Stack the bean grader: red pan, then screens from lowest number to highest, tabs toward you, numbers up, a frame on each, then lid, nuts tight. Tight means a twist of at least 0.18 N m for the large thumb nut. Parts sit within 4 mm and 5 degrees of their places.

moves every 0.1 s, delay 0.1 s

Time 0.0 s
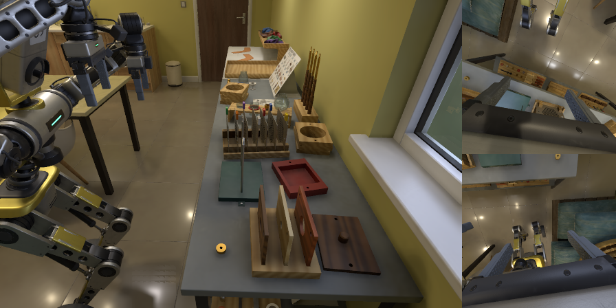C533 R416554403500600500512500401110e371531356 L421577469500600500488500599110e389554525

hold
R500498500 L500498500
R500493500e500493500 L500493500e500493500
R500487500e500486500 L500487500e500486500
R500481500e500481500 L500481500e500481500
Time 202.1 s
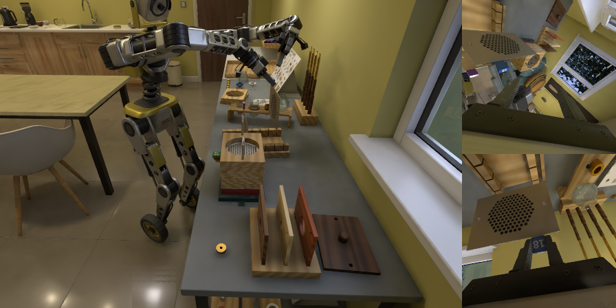C533 R547589533571570503496500600026e452534488 L553561528467550420521421442075e519553618

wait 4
R500501500
hold
hold
hold
R498488497494495500500
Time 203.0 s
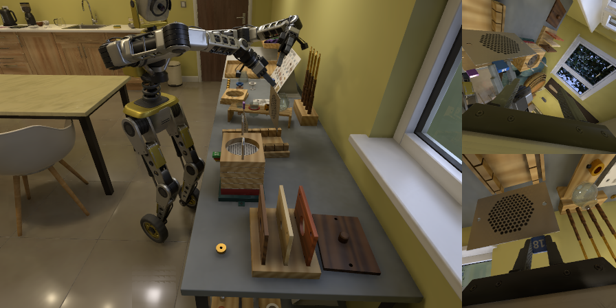C533 R547589533571570503496500600026e452534488 L553561528467550420521421442075e519553618

R496478493488489499500
R493475488485487499500
R490481483486487499500
R488486479486487499500
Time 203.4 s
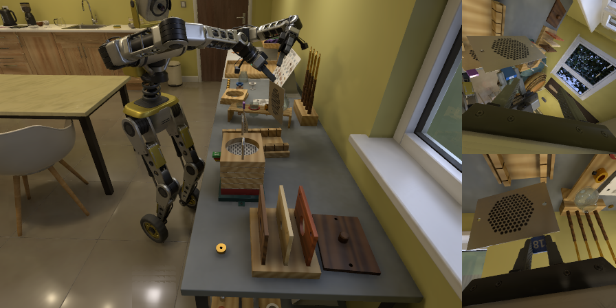C533 R545582530571570502483514598026e450530486 L553561529467550420521421442075e519553618

R486490477486487500500
R485493477486487500500
R485496476486487500500
R485498476486487500500
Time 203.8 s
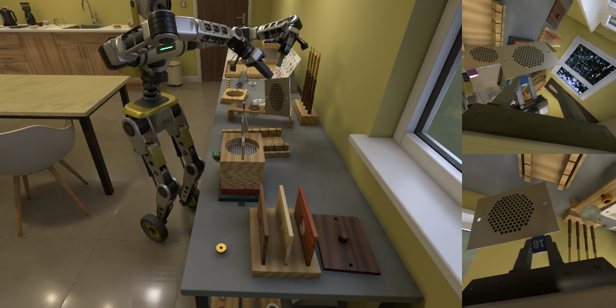C533 R539577520571570502465534587026e443525477 L553561529467550420521421442075e519553618

R485498476486487500500e483491483
R485499475486487499500e482492484
R486499475485487499500
R485500475485487500500
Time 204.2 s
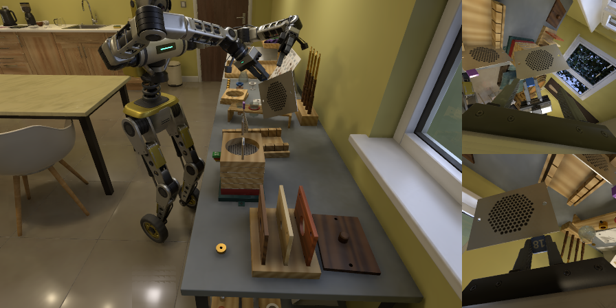C533 R533576510572570502449551570026e435521469 L553561529467550420521421442075e519553618

R485499476486487500500
R485500476486487500500
R485500476486487500500
R485500476486487500500
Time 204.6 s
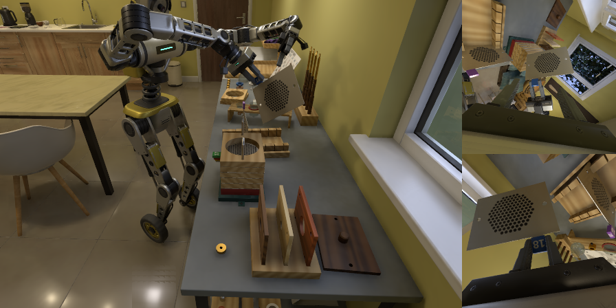C533 R526576499571570501437563546026e427520462 L553561528467550420521421442075e519553618

R485500476486487500500e481496488
R485500476486487500500e481496489
R486499475485487500500e480498489
R485500475485487500500e480500489
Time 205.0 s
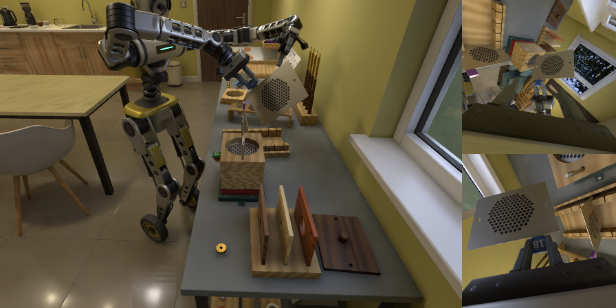C533 R519576489571570500431570518026e419519456 L553561528467550420521421442075e519553618

R485500476486487500500e479501489
R485499476486487500500e479501490
R486499475486487500500
R486499475486487500500
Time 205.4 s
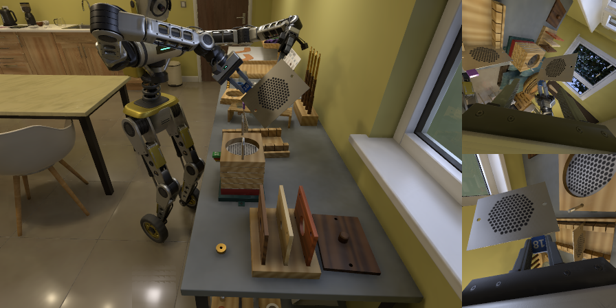C533 R513576478571571499430570489026e409519452 L553561529467550420521421442075e519553618

R485499475486487500500
R484499475485488499500
R485500476485487499500
R486500477486487500500
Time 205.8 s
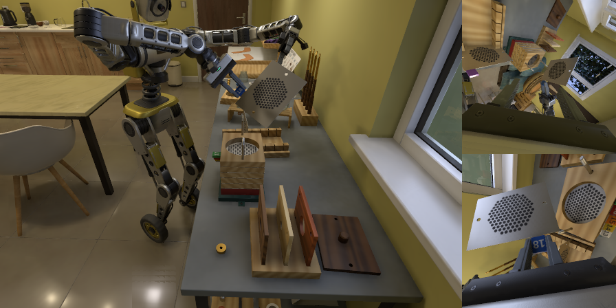C533 R506576468571570498435565461026e400522447 L553561528467550420521421442075e519553618

R486500476486487501500
R486499476486487500500
R485499476486487500500e480515492
R485500476486487500500e480514493
